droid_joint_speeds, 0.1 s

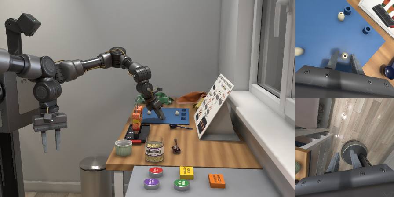R joints 125 41 -115 134 -72 18 45, 401 -267 102, 0 0 -100, -71 -71 0, 32. L joints 112 50 -128 96 -68 -20 0, 595 512 28, 36 38 -85, 72 -70 -1, 37. Torso joints 656. Base. Camera 1056 -1172 511, -30 93 -21, 95 31 0

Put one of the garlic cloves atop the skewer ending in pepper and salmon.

[-0.01, -0.02, 0.00, -0.02, 0.00, 0.01, 0.00, 0.71, -0.01, 0.00, -0.01, -0.03, 0.02, 0.01, -0.03, 0.66, -0.001, 0.000, 0.000, 0.00]
